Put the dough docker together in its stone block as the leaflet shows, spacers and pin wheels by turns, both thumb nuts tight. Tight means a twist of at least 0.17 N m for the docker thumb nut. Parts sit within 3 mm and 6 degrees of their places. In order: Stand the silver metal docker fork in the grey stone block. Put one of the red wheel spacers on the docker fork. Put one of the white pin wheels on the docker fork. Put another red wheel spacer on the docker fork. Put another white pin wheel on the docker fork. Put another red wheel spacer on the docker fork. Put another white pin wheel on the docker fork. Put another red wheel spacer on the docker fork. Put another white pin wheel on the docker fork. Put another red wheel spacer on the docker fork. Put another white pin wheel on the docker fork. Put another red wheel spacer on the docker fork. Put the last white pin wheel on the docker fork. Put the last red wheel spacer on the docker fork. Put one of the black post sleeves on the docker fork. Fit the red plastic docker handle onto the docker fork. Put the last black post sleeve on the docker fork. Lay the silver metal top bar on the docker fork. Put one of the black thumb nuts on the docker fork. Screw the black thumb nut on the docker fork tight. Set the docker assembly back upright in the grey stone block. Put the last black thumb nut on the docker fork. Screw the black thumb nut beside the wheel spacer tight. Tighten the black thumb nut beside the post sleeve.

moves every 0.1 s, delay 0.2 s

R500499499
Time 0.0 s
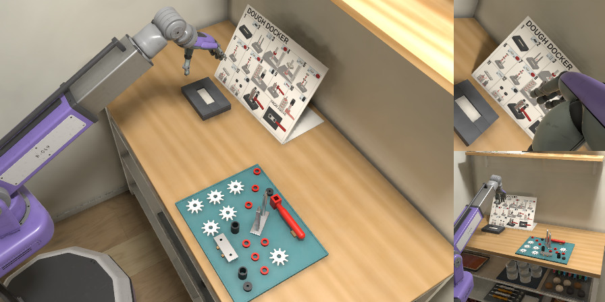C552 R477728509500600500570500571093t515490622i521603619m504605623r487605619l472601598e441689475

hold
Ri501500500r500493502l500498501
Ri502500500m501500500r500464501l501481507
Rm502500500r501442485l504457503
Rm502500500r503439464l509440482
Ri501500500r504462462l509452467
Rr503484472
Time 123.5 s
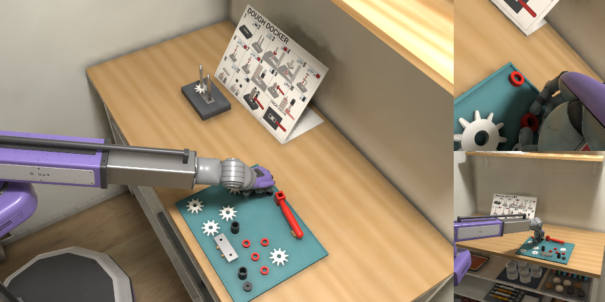C552 R519797439500600500577500564006t518529604i518564604m506536587r492531578l482533570e475743418

Rm500498496r500499496l501499496
Rt500504499i500497498m500498496r500499496l502499496
Rm500498496r500499496l502499496
Rm500498496r500499496l501499496
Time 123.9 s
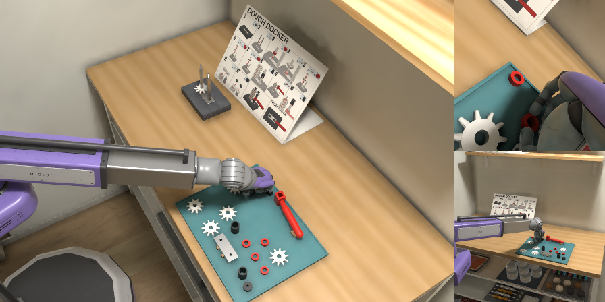C552 R519797439500600500577500564005t517530603i518563604m506535585r492531576l482532569e475743418

Rm500498496r500499496
Rt501502499m500499496r500499496l501500498
hold
Rm500500498r500500497l501501499
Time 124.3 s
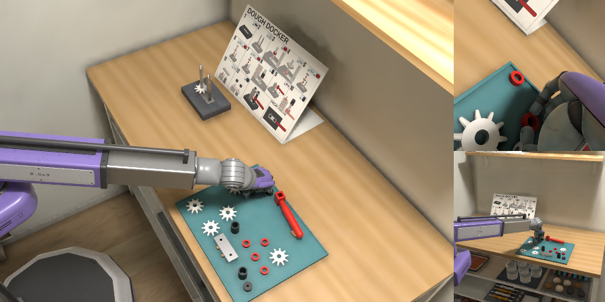C552 R519798439500600499577500564002t517531604i518564604m506533580r492530572l483531563e475743418

Rm500500498
hold
hold
hold
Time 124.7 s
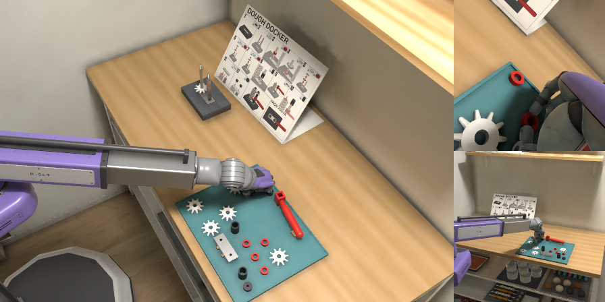C552 R519797439500600499577500564002t518531604i518564604m507533576r492529569l483531561e475743418

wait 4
R500496500
R500492501
R499489501
R499488502
R498485503500501500500
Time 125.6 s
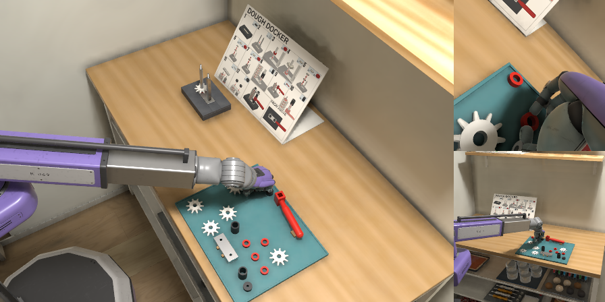C552 R519796439500600499577501564002t518531604i518564604m507533576r492529569l483531561e475742418

R497482505
R495480507500501500500
R493479509500501500500
R491483513
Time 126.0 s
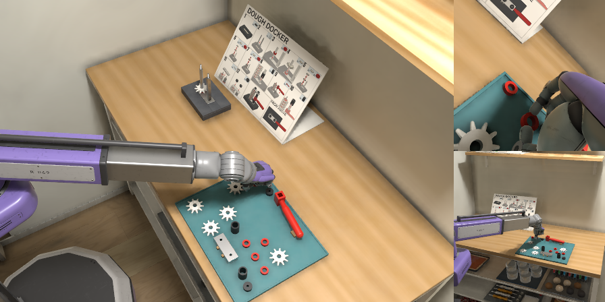C552 R519791441500600499578501563002t518531604i518564604m507533576r492529569l483531561e474737419

R489486518500501501500
R486488523
R483488527500502500500
R482489530
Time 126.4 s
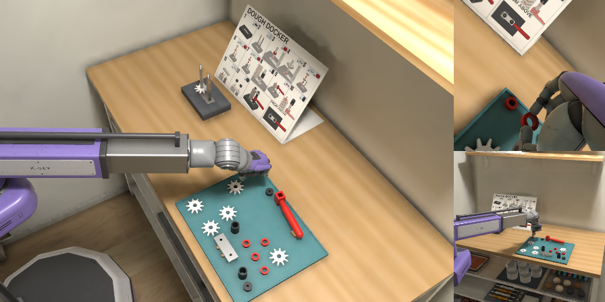C552 R515784446499600499579501562002t518531604i518564604m507533576r492529569l483531561e471731424

R482488531500502500500
R483489530
R483489530500501501500
R483489529500501501500
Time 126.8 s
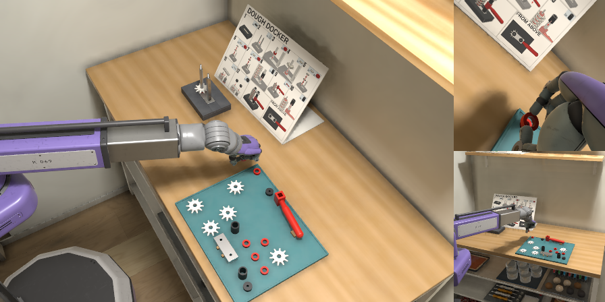C552 R508779457499600499580501560002t518531604i518564604m507533576r492529569l483531561e464727434

R482489529500502501500
R482490530
R483490530500501500500
R483489530500501500500
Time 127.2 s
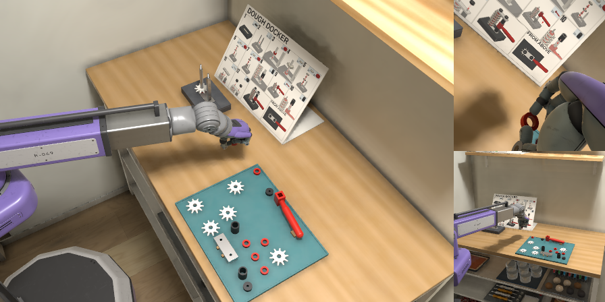C552 R501775469498600499581502558002t518531604i518564604m507533576r492529569l483531561e457723444

R483488530500502501500
R483488530500502501500
R483488529
R483488529500501500500
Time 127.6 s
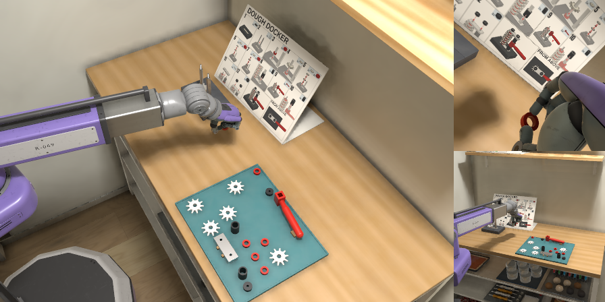C552 R494771482498600498583503556002t518531604i518564604m507533576r492529569l483531561e451719455

R482488529500502500500
R482489530500502501500t499501499i501496499r500500498
R483489530
R483488530500501500500
